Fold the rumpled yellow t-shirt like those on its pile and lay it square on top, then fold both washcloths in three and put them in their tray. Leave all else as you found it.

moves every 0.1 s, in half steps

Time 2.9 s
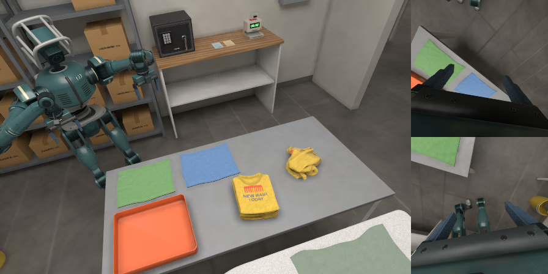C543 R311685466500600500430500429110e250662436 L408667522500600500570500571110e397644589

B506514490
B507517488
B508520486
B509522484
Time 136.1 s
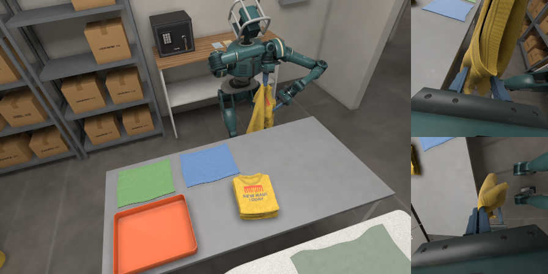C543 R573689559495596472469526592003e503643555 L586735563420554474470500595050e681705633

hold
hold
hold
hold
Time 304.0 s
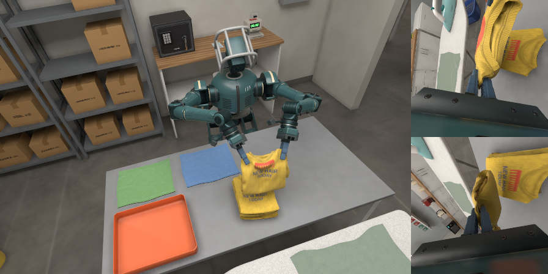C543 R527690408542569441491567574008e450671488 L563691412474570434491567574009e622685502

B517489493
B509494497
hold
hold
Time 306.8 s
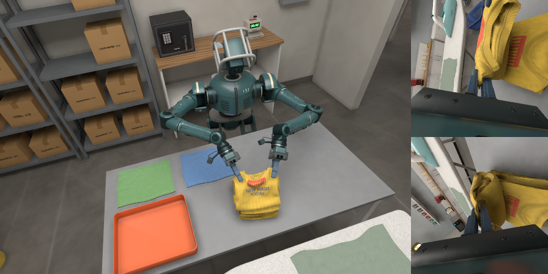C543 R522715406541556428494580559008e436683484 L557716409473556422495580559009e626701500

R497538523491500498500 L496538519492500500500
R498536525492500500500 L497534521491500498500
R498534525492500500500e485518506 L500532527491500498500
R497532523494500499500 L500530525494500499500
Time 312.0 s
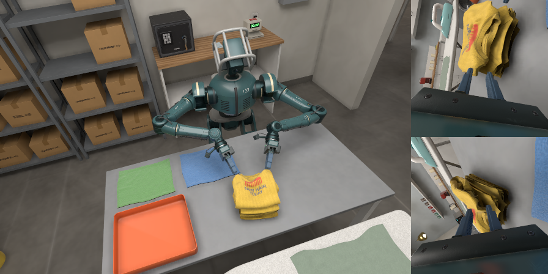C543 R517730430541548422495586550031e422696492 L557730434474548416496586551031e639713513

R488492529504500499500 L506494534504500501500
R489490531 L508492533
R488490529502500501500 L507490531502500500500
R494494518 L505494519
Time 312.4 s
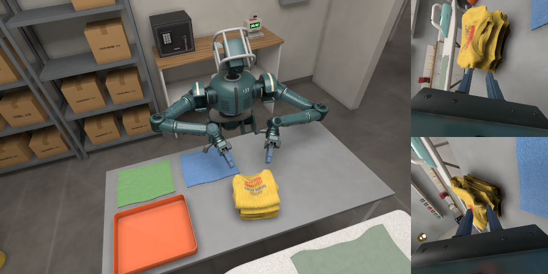C543 R514728438541549423495585552031e418695494 L559728442474550417496585553031e642712516

hold
hold
hold
R508476482e507478494 L489476480
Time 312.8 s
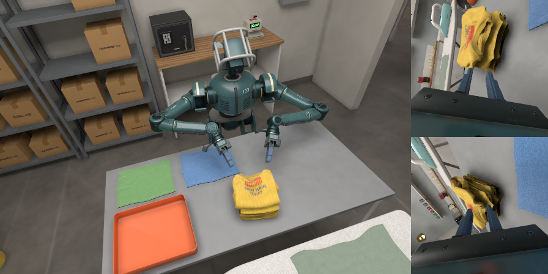C543 R514727438541550424495585552031e418694495 L559727442474550418496585553031e642711516

R514454462 L478452458
R515450458 L477450452502500501500
R511458460501498498500 L481458453
R511470460 L486470456
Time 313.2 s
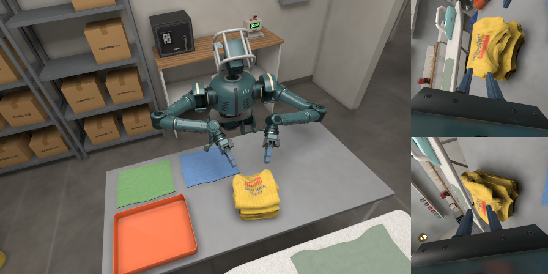C543 R517717428542550424495585553031e422688492 L554717431473551418495584554031e636707508

R511482458 L488482458e481486482
R511492458 L492492459e484488485
R508500457 L496498458
R506504455 L500500457
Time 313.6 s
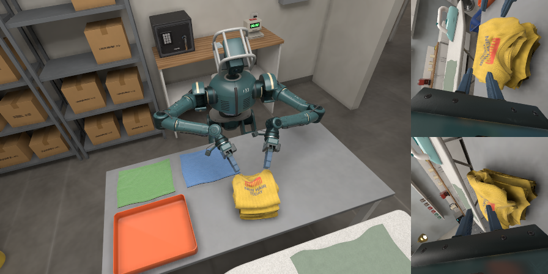C543 R520715419542550424495585553031e426687489 L553716422473551418495584554031e631705504

R504500456 L504500456
R505498458 L505502458
R502498456 L507502457
R503500458 L507502461
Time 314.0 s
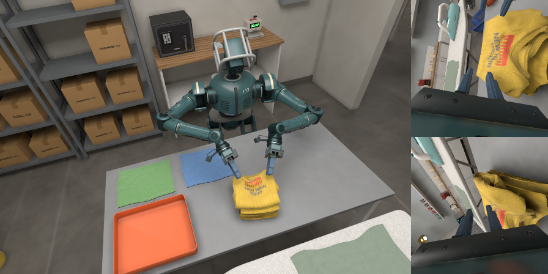C543 R520715409542550424495585553031e430687487 L554716412473551418495584554031e628705501

R502502463 L506504464
R502508467 L506510466
R501516469 L503518469
R504524474e515504492 L502524475
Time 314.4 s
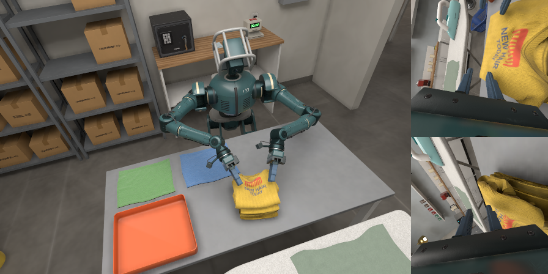C543 R521718402542550424495585553031e434688484 L555719405473551418495584554031e625705499

R504528483 L502526483
R503526493 L501524494
R500528502 L499522502
R500524508 L499522506
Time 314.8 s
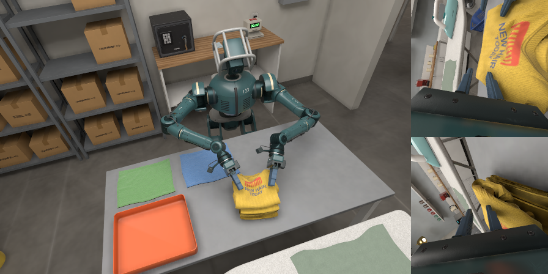C543 R522724401542550424495585553030e436691483 L555724404473551418495584554030e624708499

R498520511 L500520510
R499514515 L500514516
R498508517 L499508521
R497506521 L497504523
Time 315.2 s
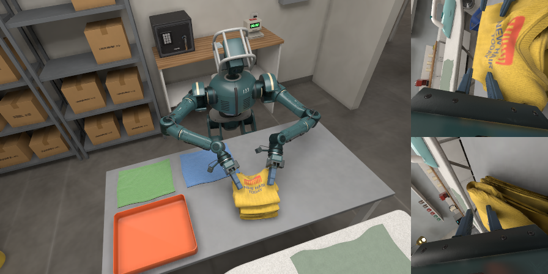C543 R521726404542550424495585553030e434693484 L555727407473550418495584553030e626710501

R496502528 L496502526
R497500530 L496500528
R497500530 L494500528
R498502527 L496502528
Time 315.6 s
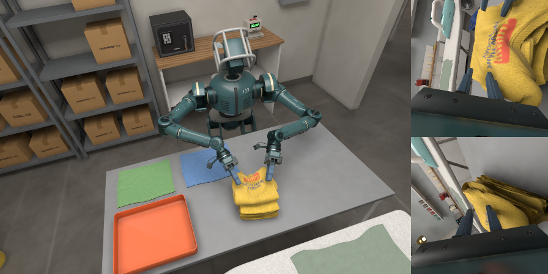C543 R520727411542550424495585553030e431694486 L554727414473550418495584553030e628711503

R498502527 L496502528
R496500528 L498502527
R496500528 L498500527
R498502525 L498500527
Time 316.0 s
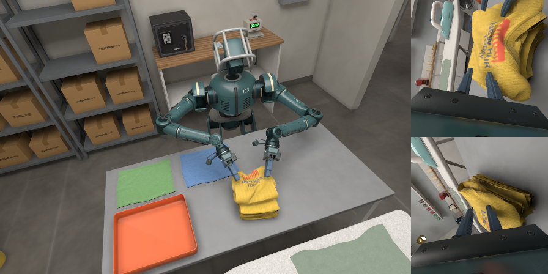C543 R520727417542550424495585553031e428694488 L553727420473550418495584553030e630712505

R497502523e491492506 L498502525
R498502525e491492506 L498504525
R498502527e489504507 L498504525
R498506525e489506507 L498506525
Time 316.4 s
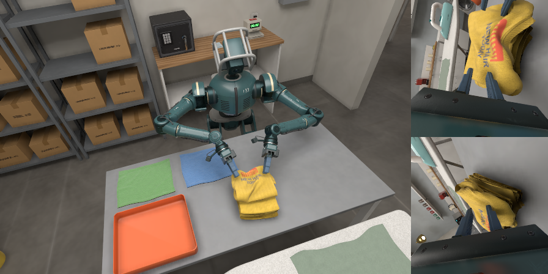C543 R519727422542550424495585553031e426694489 L553728426473550418495584553030e632713506

R498508527 L498506527
R499508529 L500506527
R499504529 L500504527e512496509
R499502529 L499504529
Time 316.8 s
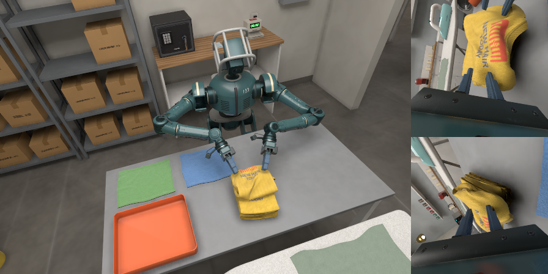C543 R518729429542550424495585553031e423695490 L553729432473550418495584553030e634713508

R497500530 L497502531
R497500531 L498500533
R497498531 L498496533
R497492531 L497492531
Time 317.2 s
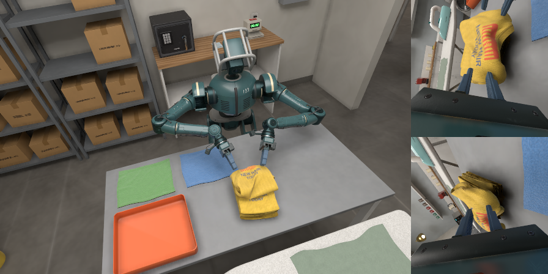C543 R518728436542550424495585553031e421696492 L552728439473550418495584553030e636713510

R497486530 L497486530
R498480527 L498478527
R498476525 L499474523
R497484515 L499482513
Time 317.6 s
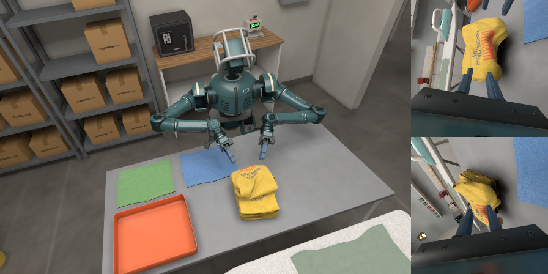C543 R517724442542550424495585553031e420694493 L551724445473550418495584553031e637712511

hold
hold
L500500500
R501498498500500502470 L500498500500500500470
R504482489506500501500 L503486493506500501500
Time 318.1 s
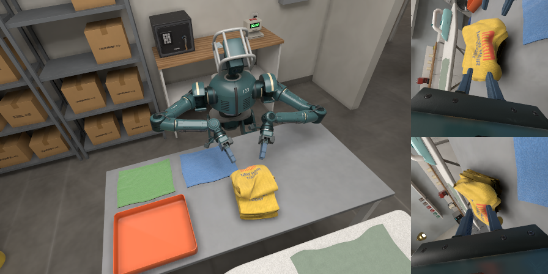C543 R517724442542550424495585553031e420693493 L551723445473551418495584554029e637711510

R503466479513500501500e509464496 L505474487511500502500
R502462475515500503500 L504468483513502501500
R502466473515500503500 L503470479515502501500
R503474470515502501500 L501478477515500501500
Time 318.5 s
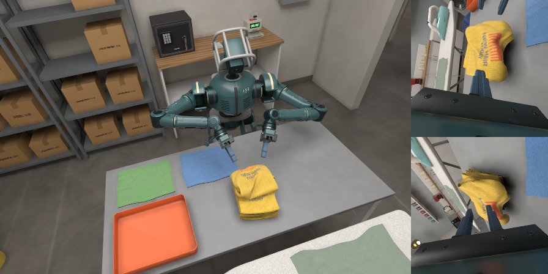C543 R518717437541557429494579560031e422686492 L552718442472557422495580560000e636706508

R505484468515502501500 L501486477515500503500
R509492467515500501500 L501494477515500503500
R508498463513500501500 L500500475513500501500
R507502461513500501500 L500504471513500501500
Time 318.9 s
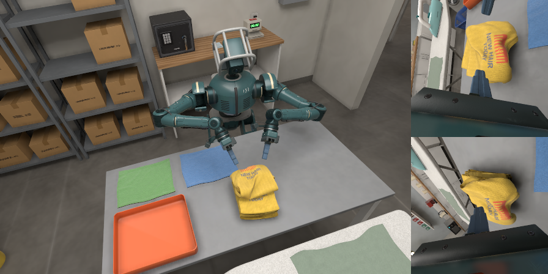C543 R519714430540565436494572569000e427684489 L552715437471565430494572569000e633703505

R507502459513500501500 L499506467513500501500
R505504460513500501500 L498506466513500501500
R502506463513500501500 L501508467515500501500
R501506469513500501500 L501510471515500501500
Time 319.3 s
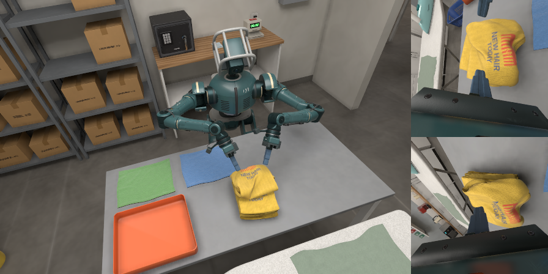C543 R521715420539573444493564577000e433683486 L552717428471573438493563577000e628702501

R502510475513500501500 L500512475513500501500
R502520483510500500500 L502520481508500500500
R501530487508500500500 L501526485506500501500
R500536490506500501500e511508493 L502532489506500501500
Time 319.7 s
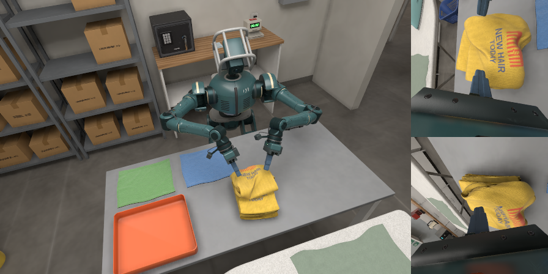C543 R521719416539577450492557582000e437685484 L553721424470577444493557582000e625702499

R500540490506500501500 L502536491506500501500
R500538490 L500534492
R500536492 L500530492
R500528492 L503524493
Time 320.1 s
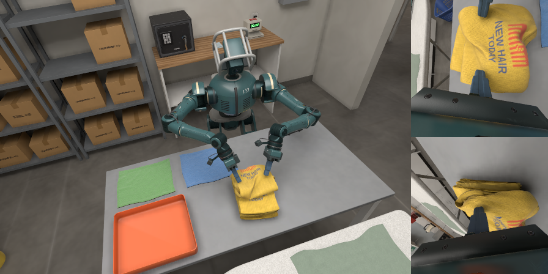C543 R521728413539579452492554583000e438688483 L553729422470579446493555583000e624706499

R501522494 L503516493
R501512494 L502508491
R500504492 L502502489
R500502490 L501500487
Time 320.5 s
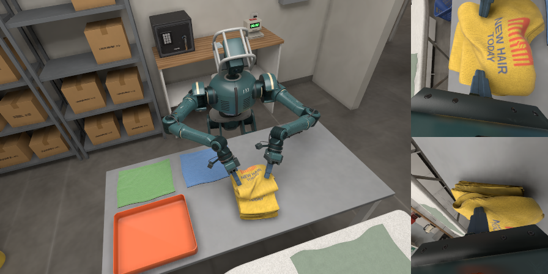C543 R521731412539579452492555583000e439690482 L553731420470579446493555583000e624707499

R500500490 L501500485
R499500488 L500500484
R499500488 L500498482
R499500486 L500498482
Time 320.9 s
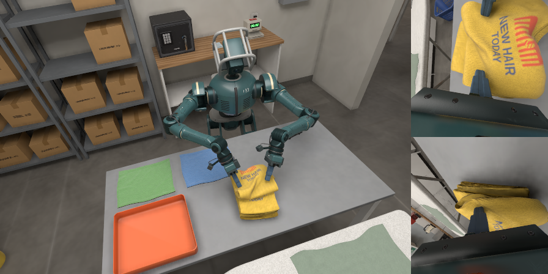C543 R521731409539579452492554584000e440690482 L553731416470579446493555583000e621706498

R499502486 L501498479
R500502484 L505498476
R500500482 L505500476
R499498480 L502500475
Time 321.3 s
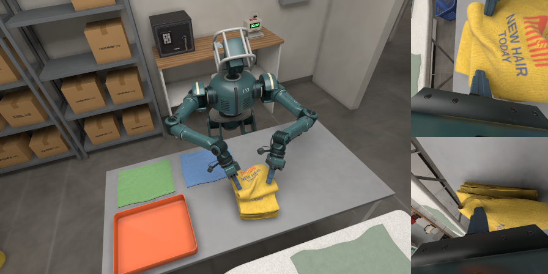C543 R521731406539579452492554584000e442691481 L554731412470579446493555583000e619706496

R500498482 L498500476
R499500488 L497500486
L499500496
hold
hold
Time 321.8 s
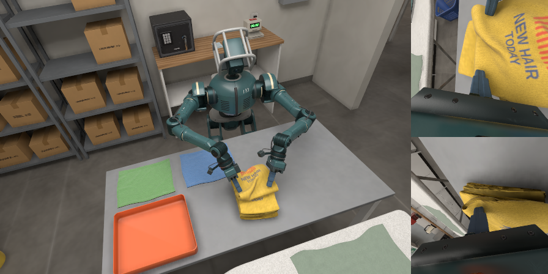C543 R521731403539579452492554583000e444691480 L554730408470578446493555583000e616705495

hold
R500490502504500501500 L502492501506500501500
R503478503511500502500 L503484503515498501500
R503468505515500501500 L502474508519498502500
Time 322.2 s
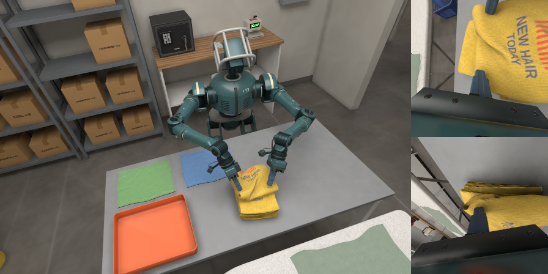C543 R521728404538582456492550586000e446690480 L554728409470582451492549587000e615703494

R504466507516500500500 L504470507521500501500
R502470508515500501500 L508472506518500500500
R501478506511500502500 L505480505515500501500
R500488502506500501500 L502488501
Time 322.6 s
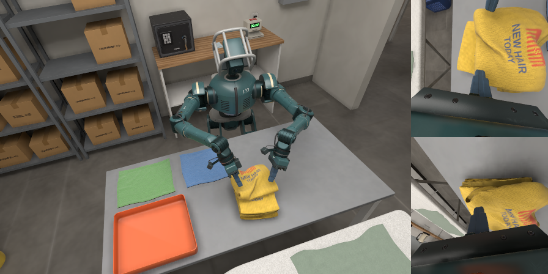C543 R521722405538586465491541591000e450686479 L555723410469587462491537592000e611698492

R502496501
hold
hold
R500498498504500501540 L501500504506500501540
R500494498509500502540 L499498506513500501540
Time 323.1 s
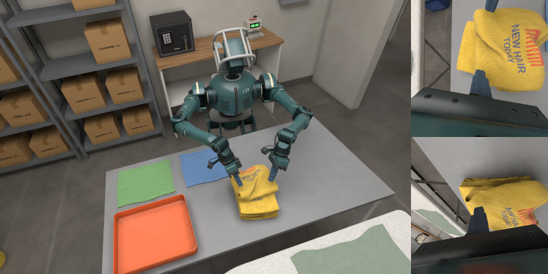C543 R521721405537586466491539591001e451686479 L555723410469588464491536593002e610697491

R501492498513500501540 L498496509517500502540
R503492497515500501540 L498498511521500501540
R505492497517500502535 L500498510525500502536
R505492497519500502500 L500494510525500502500
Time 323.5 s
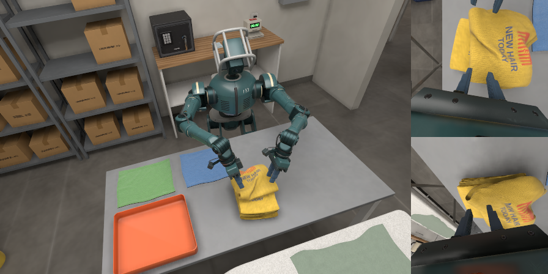C543 R522720404536590476491529595037e459684477 L555722412468592478491520598038e604694489

R503492497517502502500 L500494510525500502500
R504492499515500503500 L498496509523500501500
R502494500515500501500 L497496507519500502500
R502496500511500502500 L499498504513500501500
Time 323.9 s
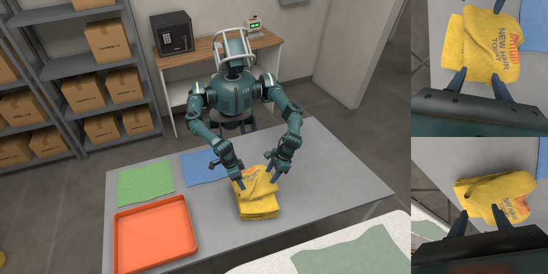C543 R523718404535593488491516598054e472682477 L555721414466594494491503600056e593689488

R502498500504500501500 L501500504506500501500
hold
hold
hold
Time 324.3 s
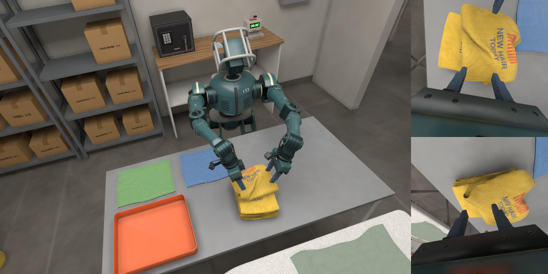C543 R523718404535593490491514599054e475682478 L555721415466594497491500600056e591688487

B503500500
B512500500
B519500500
L501502496502500500500 B517500500
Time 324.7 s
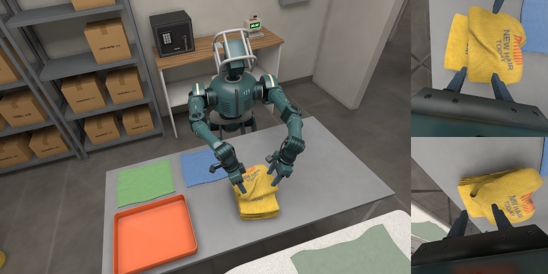C543 R524718398535593490491514599054e476682473 L556721409466594497491500600056e592688483

L500500500
hold
hold
hold
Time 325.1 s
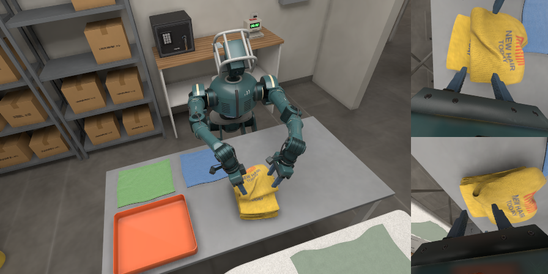C543 R524718398535593490491514599054e476682471 L556721408466594497491500600056e591687481

hold
hold
R500506500 L500506498
R500512500 L501512496
R500518498502500500500 L503516493502500500500
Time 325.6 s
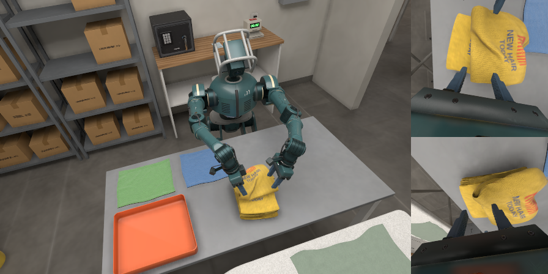C543 R524719398535593490491514599054e475683471 L556722408466594497491500600056e591688481

R499522496 L503518493
R501526498502500500500 L501522494
R500530498502500501500 L501526496502500500500
R500530498 L501526498
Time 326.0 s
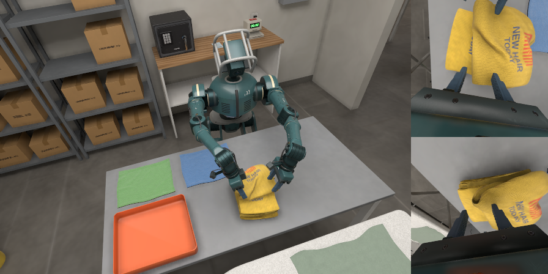C543 R524725397535593491491513599054e477685471 L556727407466594499491498600056e587689481

R500528500502500500500 L500524498502500501500
R500528500 L502524500
R500524500 L502520500
R502520500 L504516499502500500500
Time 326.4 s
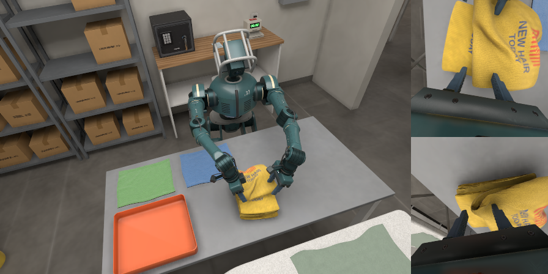C543 R524731397535593492491512599054e475688470 L556732407465594500491497600056e586691480

R502516500 L500512500
L498506500
L502504500
hold
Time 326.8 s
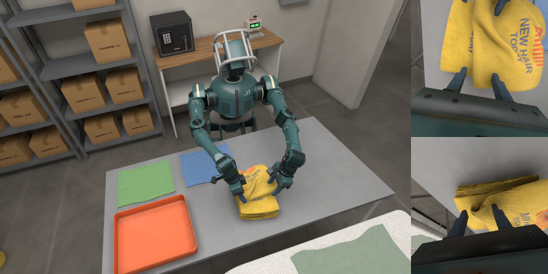C543 R524732397535593492491512599054e475690470 L556734407465594500491496600056e585691480

hold
hold
R500502500
L498502500
R500504498 L498504500
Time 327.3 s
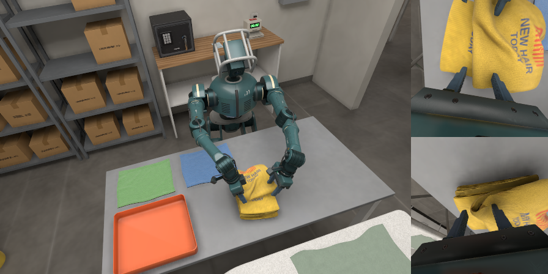C543 R524733397535593492491512599054e475690470 L556734407465594500491496600056e585692480

hold
R502502500 L500504500
hold
L498502499
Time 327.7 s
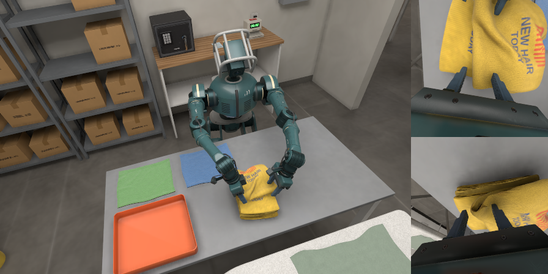C543 R524733397535593492491512599054e476690470 L556735407465594501491496600056e586692480

hold
hold
L502500500
hold
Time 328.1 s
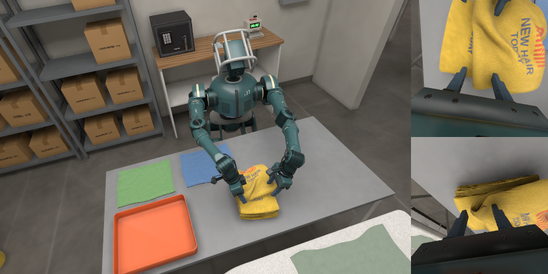C543 R524733397535593492491512599054e476690470 L556734407465594500491496600056e585692480

hold
L500502500
R502504500 L500504500
L498504500
L498504499
